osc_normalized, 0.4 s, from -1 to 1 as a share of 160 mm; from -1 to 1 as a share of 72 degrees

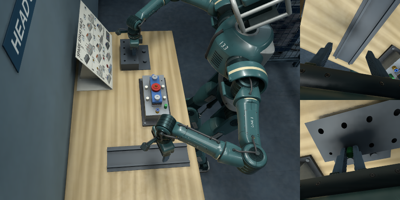R 510 -198 74, 0 0 -100, 11 -99 0, 16. L 369 436 172, 0 0 -100, 40 -92 0, 80. Base. Camera 452 875 1179, -3 -56 -83, -100 -2 5

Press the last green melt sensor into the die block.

[0.001, -0.003, 0.061, 0.000, 0.000, 0.000, 1.00, 0.000, 0.000, 0.000, 0.000, 0.000, 0.000, -0.45, 0.000, 0.000, 0.000]
